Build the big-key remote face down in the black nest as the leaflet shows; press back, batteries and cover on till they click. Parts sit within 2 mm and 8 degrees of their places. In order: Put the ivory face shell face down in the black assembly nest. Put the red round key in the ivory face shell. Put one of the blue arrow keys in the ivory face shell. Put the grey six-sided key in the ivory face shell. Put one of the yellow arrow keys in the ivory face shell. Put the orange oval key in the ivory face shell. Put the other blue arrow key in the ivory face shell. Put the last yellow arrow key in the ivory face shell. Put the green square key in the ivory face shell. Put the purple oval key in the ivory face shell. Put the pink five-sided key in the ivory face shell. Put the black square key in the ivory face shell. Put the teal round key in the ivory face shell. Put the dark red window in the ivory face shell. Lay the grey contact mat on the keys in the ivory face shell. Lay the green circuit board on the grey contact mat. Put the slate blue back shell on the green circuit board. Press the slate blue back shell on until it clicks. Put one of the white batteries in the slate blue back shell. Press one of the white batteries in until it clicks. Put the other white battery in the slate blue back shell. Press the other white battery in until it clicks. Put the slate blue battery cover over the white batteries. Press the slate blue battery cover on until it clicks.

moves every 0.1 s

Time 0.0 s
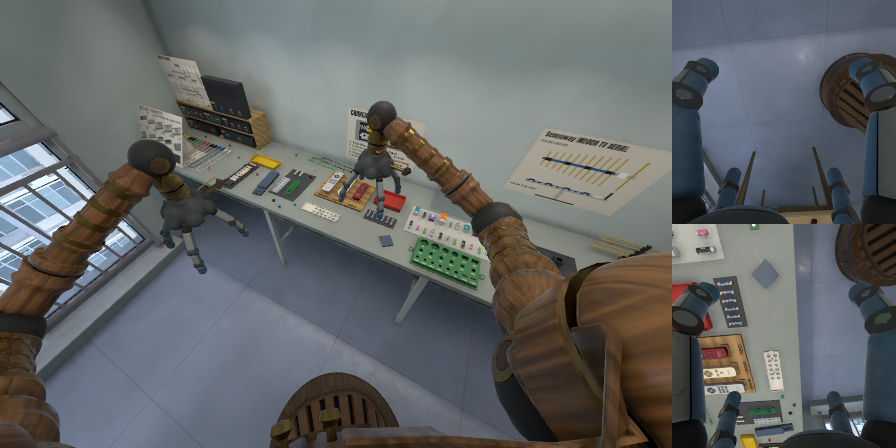C549 R534636409500600500402500480195t500390679i609500679m500609679r391500679e606605346 L402636357500600500598500520195t500610679i610500679m500390679r390500679e349606277 E488549

R500499499 L500499499
B501501500
B503503498
B506507496
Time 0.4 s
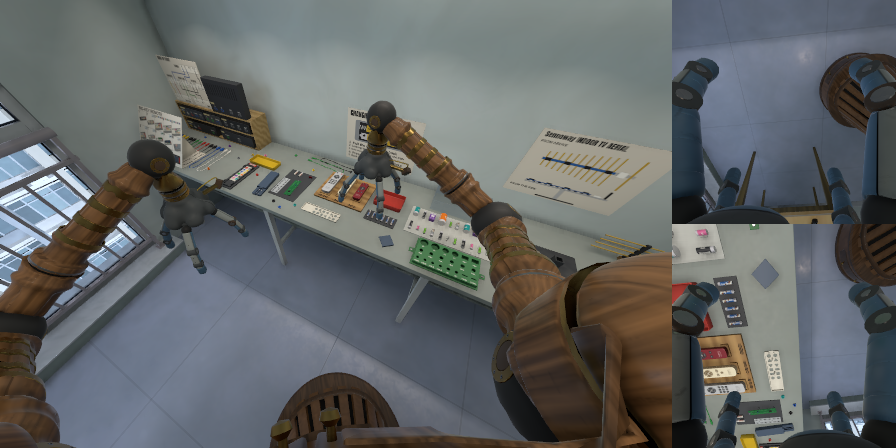C549 R533636410500600500402500480195t500390679i609500679m500609679r391500679e606605346 L402635357500600500598500520195t500610679i610500679m500390679r390500679e349606277 E488549

B508511495
B511515494
B514518492
B517521490
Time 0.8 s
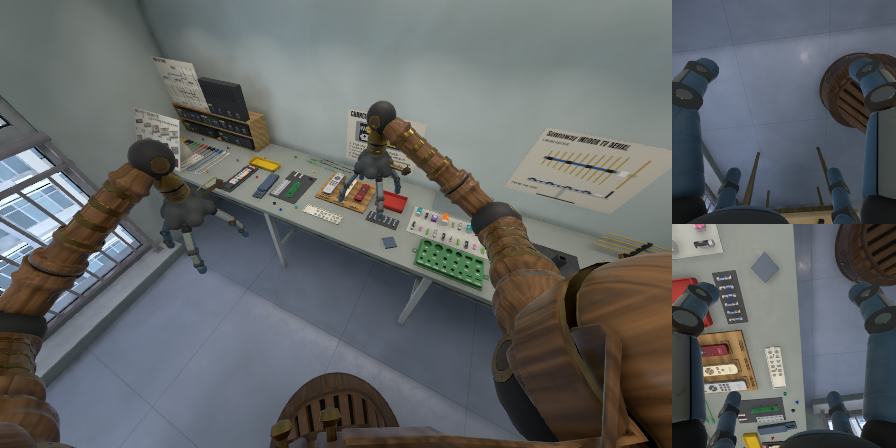C549 R533636410500600500402500480195t500390679i609500679m500609679r391500679e607605346 L402636357500600500598500520195t500610679i610500679m500390679r390500679e350606276 E488549

L500500499 B520524488
B523527487
B525530486
B527533484
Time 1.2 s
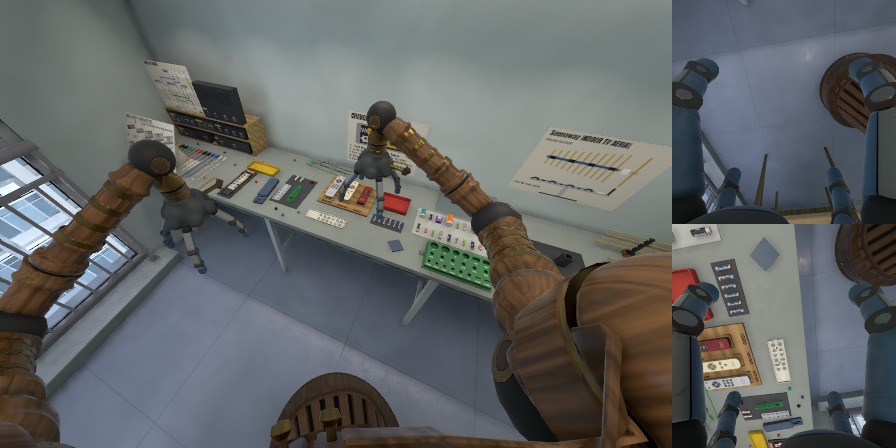C549 R533636410500600500402500480195t500390679i609500679m500609679r391500679e607605346 L402636357500600500598500520195t500610679i610500679m500390679r390500679e351606275 E488549

R500499498 B530536483
B532539482
B534541480
B536543479
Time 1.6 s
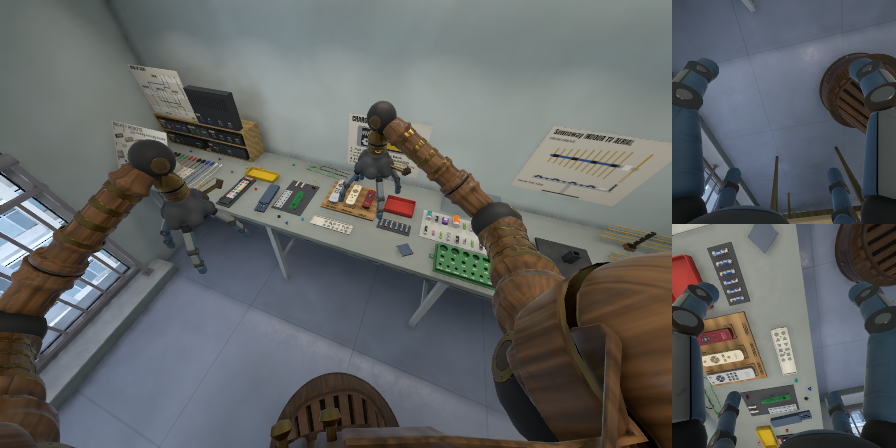C549 R534636410500600500402500480195t500390679i609500679m500609679r391500679e608605346 L402636357500600500598500520195t500610679i610500679m500390679r390500679e351606275 E488549

B538546478
B540548477
B541549476
B542551476
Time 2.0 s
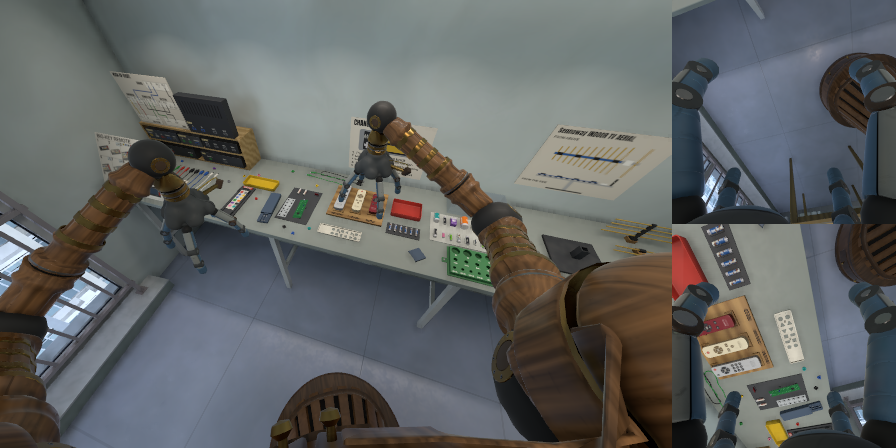C549 R534636410500600500402500480195t500390679i609500679m500609679r391500679e608605345 L402636357500600500598500520195t500610679i610500679m500390679r390500679e352606274 E488549

B544553475
B546554474
B546555473
B547556473
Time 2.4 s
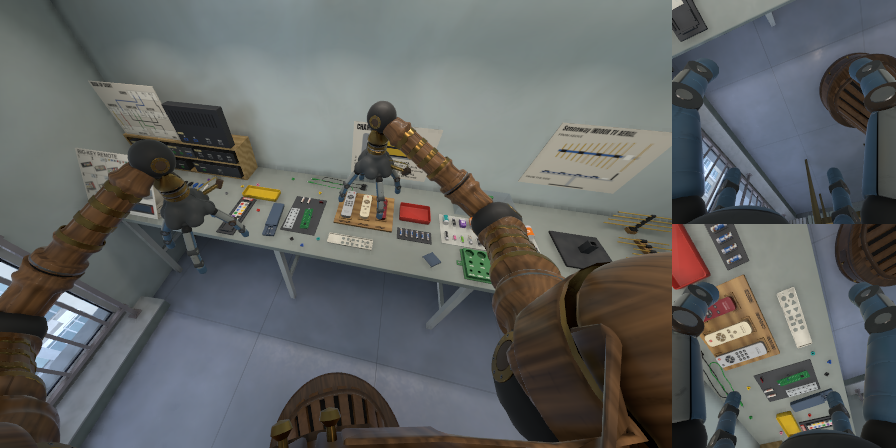C549 R534636409500600500402500480195t500390679i609500679m500609679r391500679e609605345 L402636357500600500598500520195t500610679i610500679m500390679r390500679e352606274 E488549

B547556473
B548557473
B548557473
B548557472
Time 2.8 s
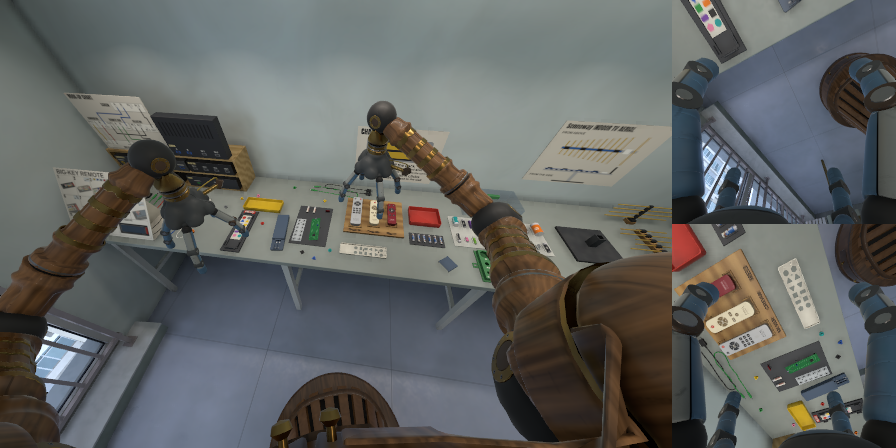C549 R534636409500600500402500480195t500390679i609500679m500609679r391500679e609605345 L402636357500600500598500520195t500610679i610500679m500390679r390500679e352606274 E488549

B548557472
B548557473
B547556473
B546555473
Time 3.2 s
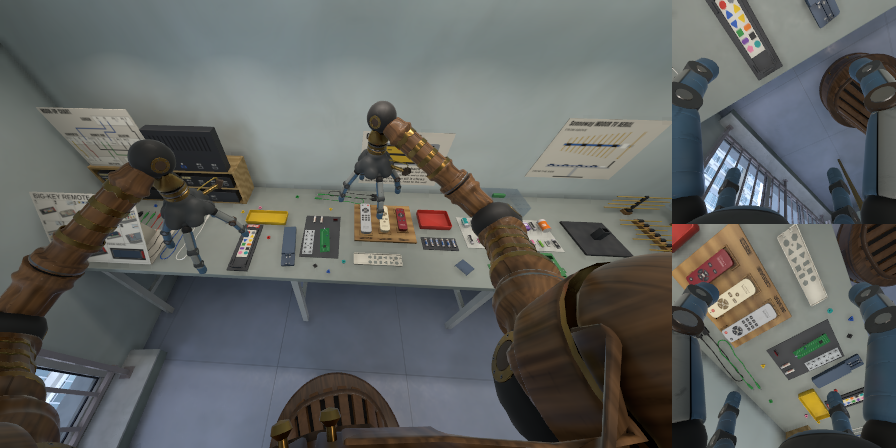C549 R534636409500600500402500480195t500390679i609500679m500609679r391500679e609605345 L402636357500600500598500520195t500610679i610500679m500390679r390500679e353606274 E488549

B545554474
B544553475
B543552475
B542550476
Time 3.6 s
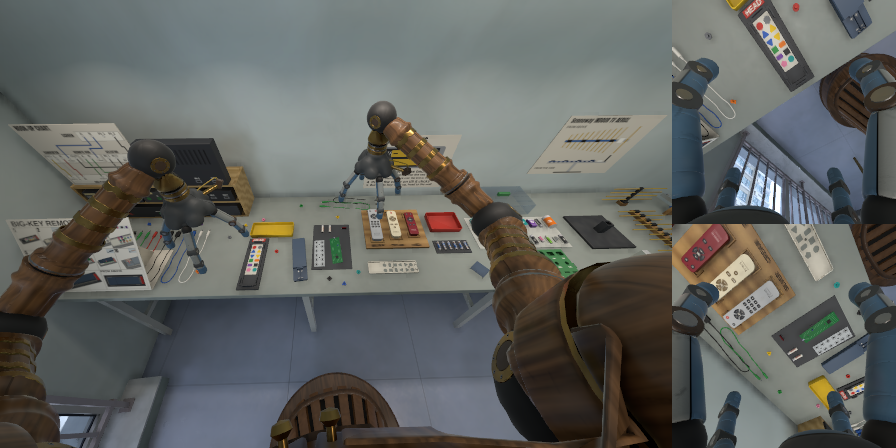C549 R534636409500600500402500480195t500390679i609500679m500609679r391500679e609605345 L402636357500600500598500520195t500610679i610500679m500390679r390500679e352606274 E488549

B540548477
B538546478
B537544479
B535542480
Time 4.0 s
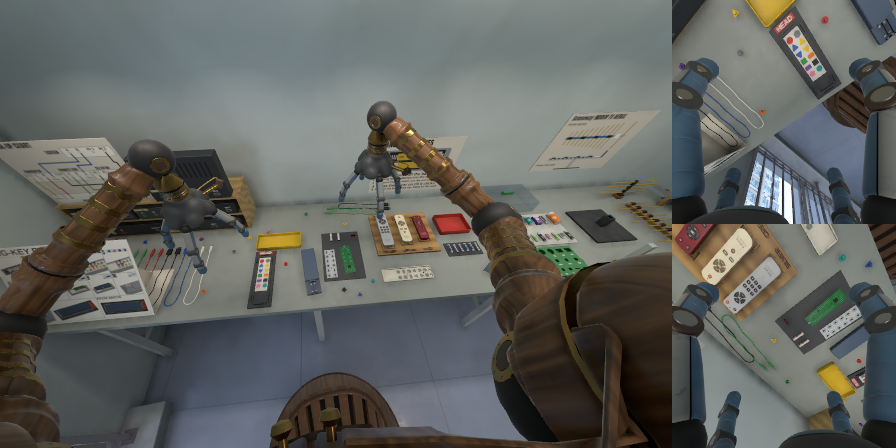C549 R534636409500600500402500480195t500390679i609500679m500609679r391500679e608605345 L402636357500600500598500520195t500610679i610500679m500390679r390500679e352606275 E488549

B533539481
B530537482
B528534484
B525531485
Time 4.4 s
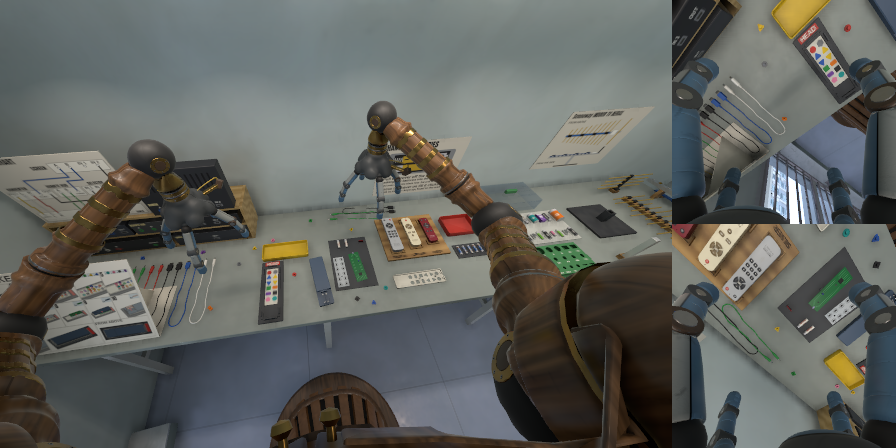C549 R534636409500600500402500480195t500390679i609500679m500609679r391500679e608605345 L402636357500600500598500520195t500610679i610500679m500390679r390500679e351606275 E488549

B523528487
B521525488
B518522490
B515518491
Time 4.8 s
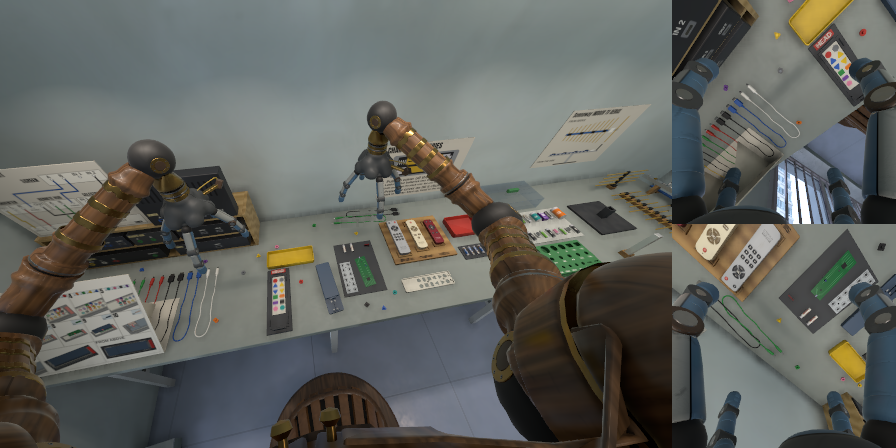C549 R534636409500600500402500480195t500390679i609500679m500609679r391500679e608605345 L402636357500600500598500520195t500610679i610500679m500390679r390500679e351606276 E488549

B512515493
B509512494
B506508496
B504504498
